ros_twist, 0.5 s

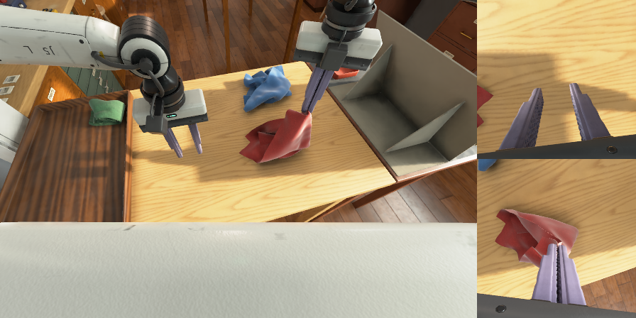R 471 -169 188, -1 -1 -100, -26 -96 1, 2. L 396 130 106, 0 0 -100, -25 97 0, 40. Base. Head 0 60. Camera 137 0 507, 50 0 -87, 0 -100 0

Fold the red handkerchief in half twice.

right_twist: {linear: {x: 0.000, y: 0.000, z: 0.000}, angular: {x: 0.00, y: -0.02, z: -0.02}}
right_gripper: {position: 0.004}
left_twist: {linear: {x: 0.000, y: 0.000, z: 0.000}, angular: {x: 0.00, y: 0.00, z: 0.00}}
left_gripper: {position: 0.040}
cmd_vel: {linear: {x: 0.000, y: 0.000}, angular: {z: 0.000}}
head: {pan: 0.00, tilt: 0.00}
